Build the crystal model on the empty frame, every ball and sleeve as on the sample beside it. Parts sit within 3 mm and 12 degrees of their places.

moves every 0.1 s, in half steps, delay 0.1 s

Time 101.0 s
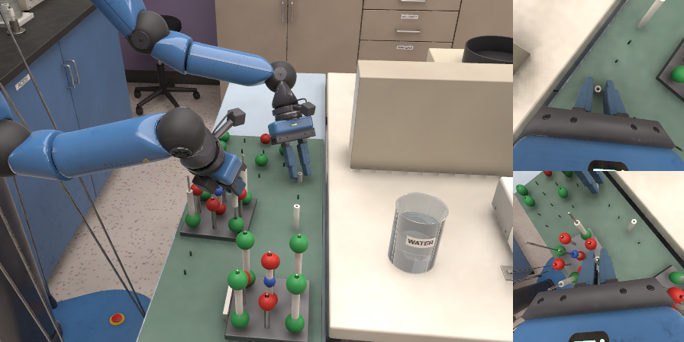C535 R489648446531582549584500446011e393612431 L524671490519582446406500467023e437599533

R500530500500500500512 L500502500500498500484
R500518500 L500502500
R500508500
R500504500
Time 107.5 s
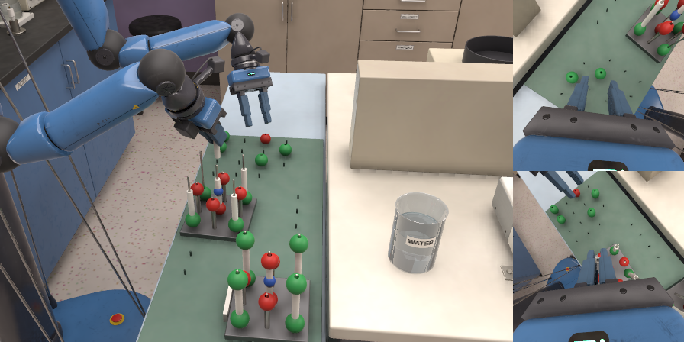C535 R478631469531582548584499446010e386614437 L501654520519582446406500466038e410613544

R470490514 L517542550
R481492507 L510524531
R491496504 L504510513
hold
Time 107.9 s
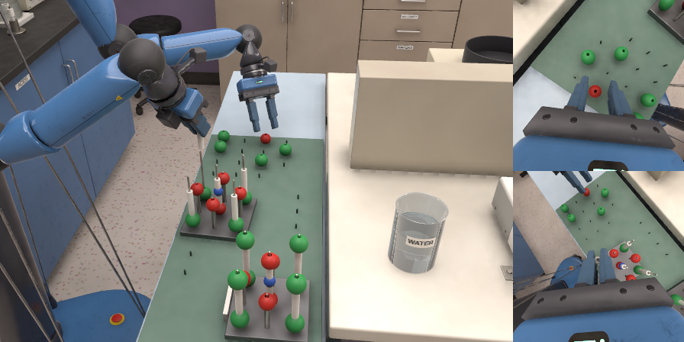C535 R471628473531582548584500446010e381615437 L505664532519582446406500466038e415611548

hold
hold
hold
R500506500 L500500500
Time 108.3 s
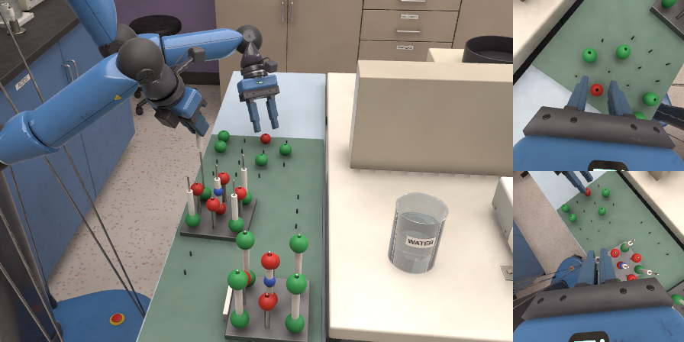C535 R470628473531582548584500446010e381615437 L505664532520582446406500466038e415611548

R500512500 L500502500
R500516500 L500508498
R500518500 L498516498
R500526500 L498520498
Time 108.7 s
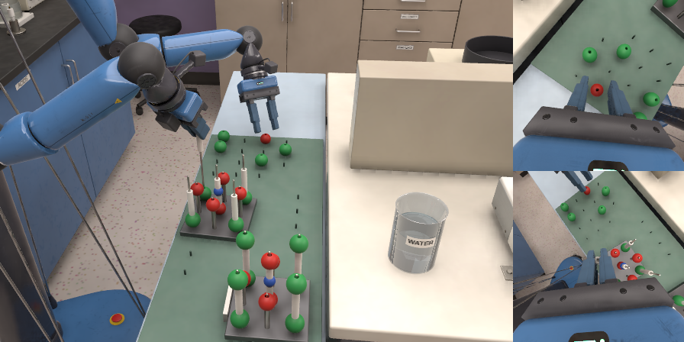C535 R471631473531582548584500446010e380615437 L505665532520582446406500466038e415611548

R500536500 L498520500
R500550500 L500520500
R500562498 L500518500
R500560498 L500514500
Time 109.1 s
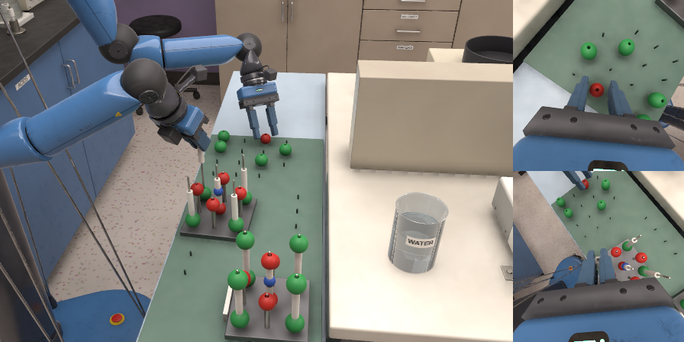C535 R471639473531582548584500446010e377616437 L504670532519582446406500466038e415611548

R498552500 L500508500
R500540500 L500504500
R500530500502500500514 L500502500500500500483
R498520500500500500513
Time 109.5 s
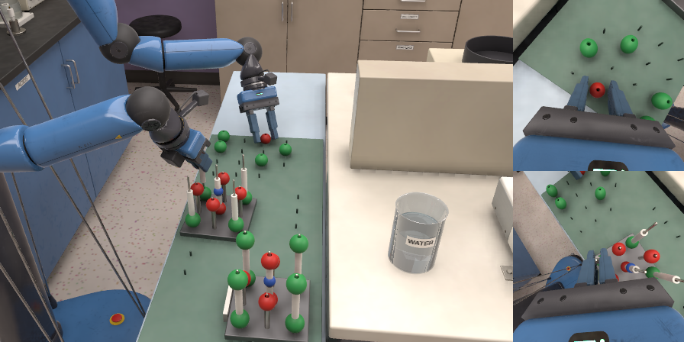C535 R471651473531582548584500446010e374616436 L504672532519582446406500466038e416611548

R500510500 L500500500
R500504500
hold
hold
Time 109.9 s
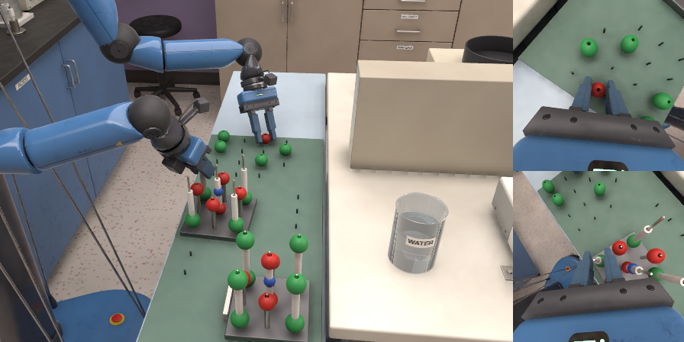C535 R471654473531582548584500446023e374616436 L505672532520582446406500466027e416611548

hold
hold
L500500500500500500490
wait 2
R497492496 L498478500
R494482491 L498456498
R489470484 L493448483
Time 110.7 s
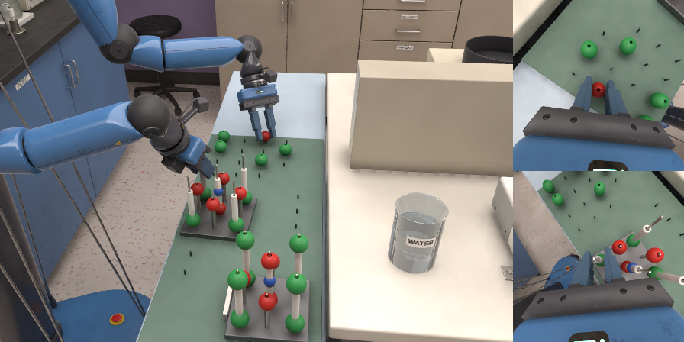C535 R470653472531582548584500446023e373616436 L505669532520582446406500466027e415611548

R486458476 L485448464
R483448464 L479452441
R484444456500500500518 L474458421
R487448448 L472464412
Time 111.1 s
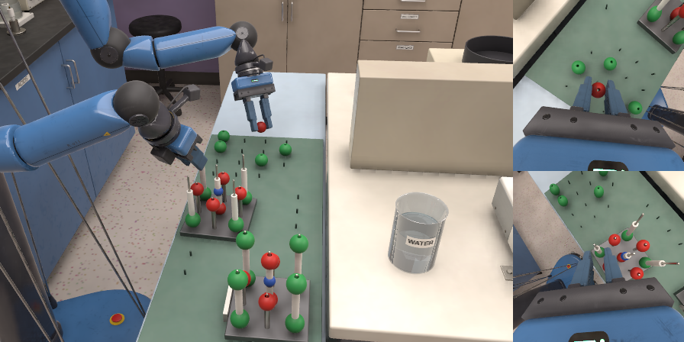C535 R467643466531582548584500446023e372616436 L501658522520582446406500466027e411613545

R492458443 L472468412
R499472439498502502500 L472468410
R507486436496504503500 L472468410
R515508434496506503500 L470472410
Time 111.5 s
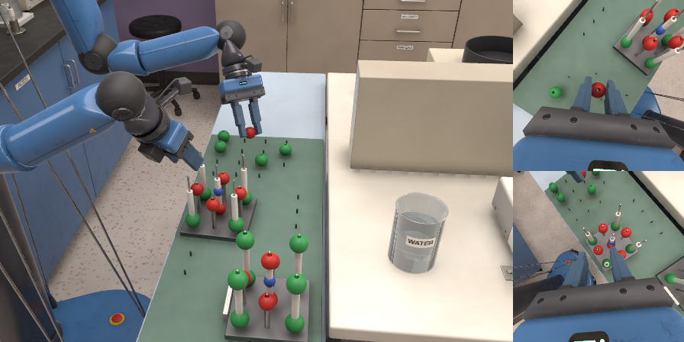C535 R466635453531583547584500445041e373616434 L494650502520582447406500466027e405614540

R523528435495508505500 L470472410
R528540438493510505500 L472470410
R528546440493510505500 L472470410
R527550444493508505500 L472468412
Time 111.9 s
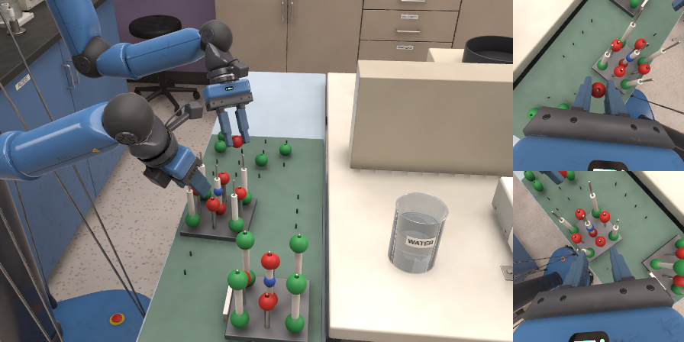C535 R471642438531585542580501440041e378616432 L488644481520582447406500466027e402615536

R524554453492508503500 L472468412
R518550464494506503500 L473470415
R512544476496504503500 L474474425
R507532484 L480480447
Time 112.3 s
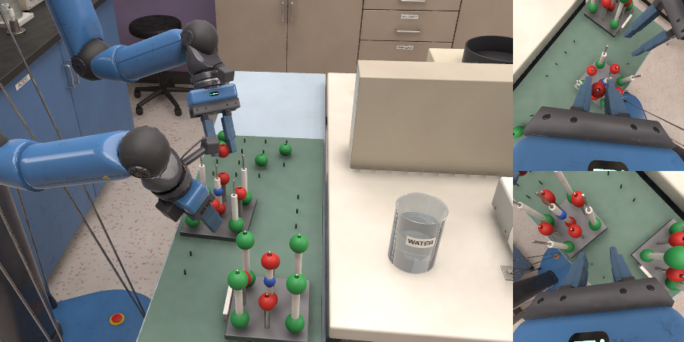C535 R476653429530588537577501436041e382615430 L482638462520582446406500466027e403614531

R503520493 L488486468
R502510498 L493494485
hold
hold
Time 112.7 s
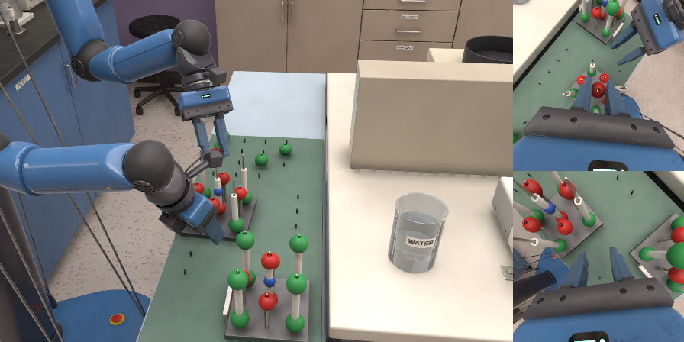C535 R477657427530588536577500436041e383615429 L479635455519582446406500466027e404613528

hold
L500506502
R498500500 L500514502
L500518500
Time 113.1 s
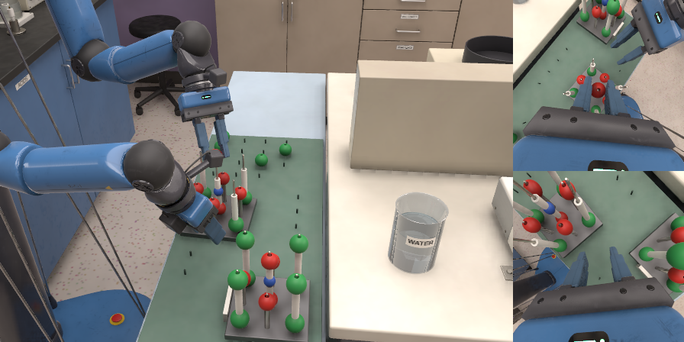C535 R477657427530588536576500436041e383615429 L479636456519582446406500466027e404613528

L500518500
L500520500
L500522500
L500524500
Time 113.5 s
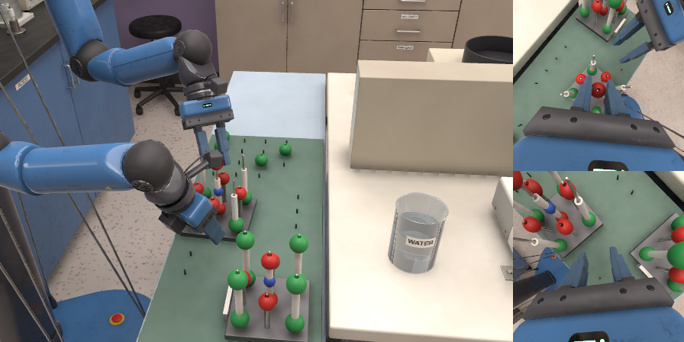C535 R476657427530588536576500436041e383615429 L479641456519582446406500466027e403614529

L500524500500500500514
L498520500500500500511
L498510500
L500504500
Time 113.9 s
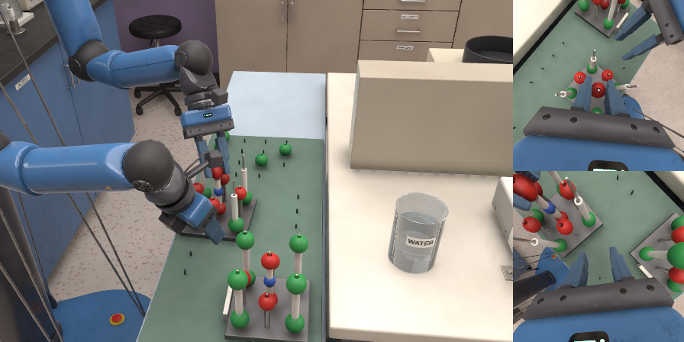C535 R476657427530588536576500436041e383615429 L479646456519582446406500466031e402614530

hold
hold
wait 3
R501486504 L497490509
R504470509 L495478517
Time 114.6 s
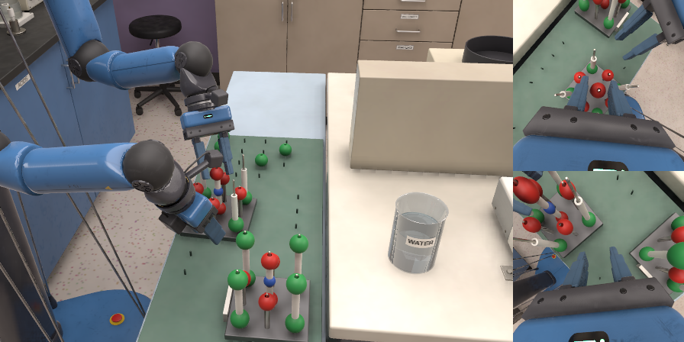C535 R476657427530588536576500436041e383615429 L479646456519582446406500466038e402614530

R509452527 L494466534
R512438547 L493458552498500500504
R520432566 L494456568496502499500
R524436577 L498460578491504497500
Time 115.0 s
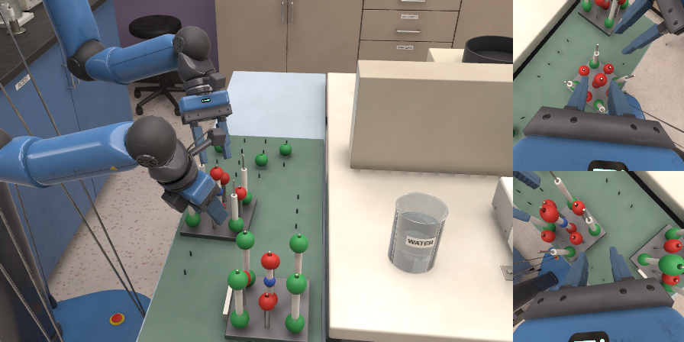C535 R478647433530588536576500435041e385614430 L478639463520582446406500466038e400615532

R525446583 L499474584487504496500
R526458589500500500500 L501490587485504495500
R529472592 L501502585485504495500
R529486596 L499510586485506495500
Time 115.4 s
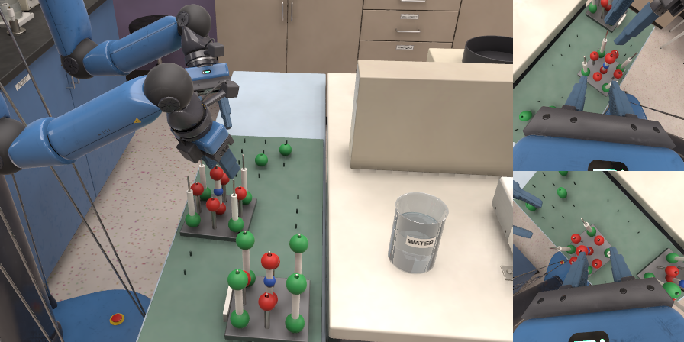C535 R484635451530588536576500435041e392612434 L478633482520576438405500469042e394616538

R529504596 L499522584485506495500
R529516596 L498534582483504495500
R527528593 L500542577483504497500
R526536591 L500546577485504497500
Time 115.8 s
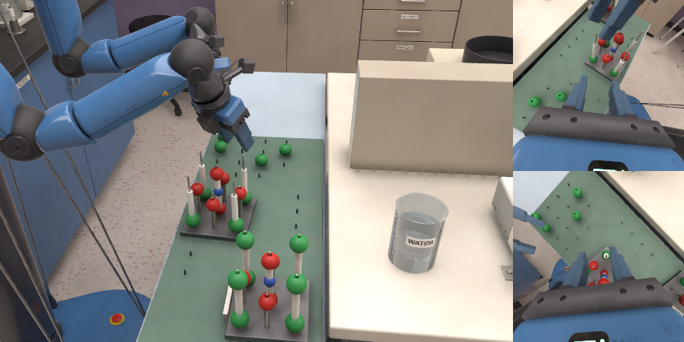C535 R491635473530588536576500435041e399610441 L478638500521566428404500473042e388617541

R526542589 L499546575485504497500
R526548587 L499548571485504497500
R527554583 L500552569485506497500
R526558577 L500554569487504496500
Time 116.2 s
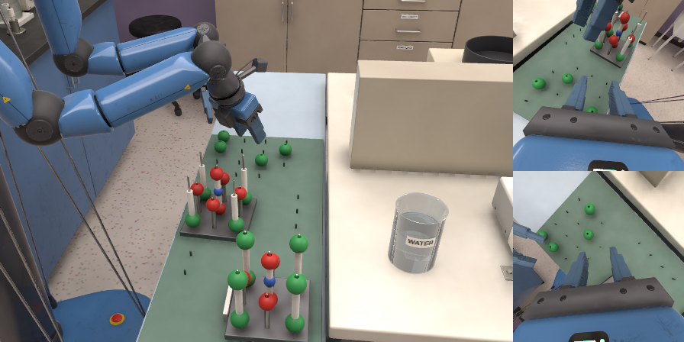C535 R497645493530589536576500435041e404606448 L478648517520556419403499476042e389617543

R521566563 L499550563489502496500
R514568546 L498544555491502497500
R509554525 L497532541
R503536508 L496520525
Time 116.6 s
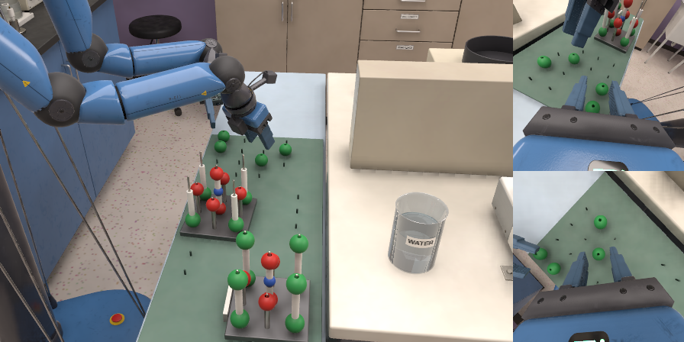C535 R502659508530589536576500435041e411601455 L478659532519547414402500478042e396616547

R500518500 L497510509
hold
hold
hold
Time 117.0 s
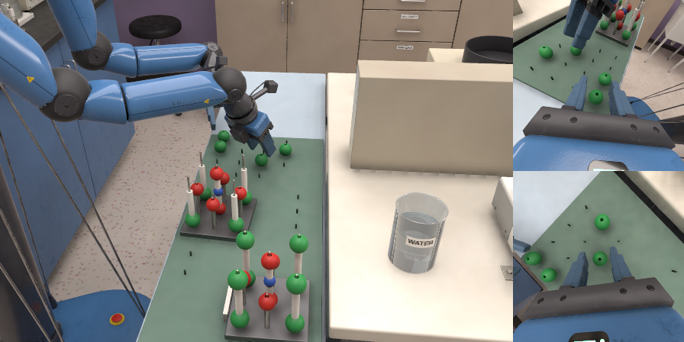C535 R502664510530588536576500435041e412600456 L477662535519547414402500478042e398615549

R500514498 L500514502
R498528498 L500528502
R498532498 L500532500
R500530498 L500530500
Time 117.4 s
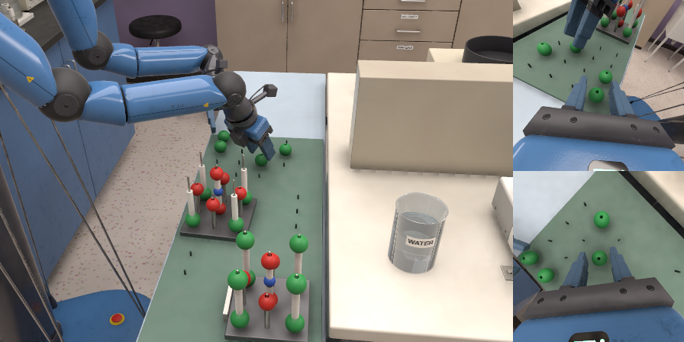C535 R502667509530588536576500435041e412600456 L477665535519547414402500478042e398615549

R500522498 L498522500
R498512500500500500484 L498514500500502500484
hold
R500502500 L500502500
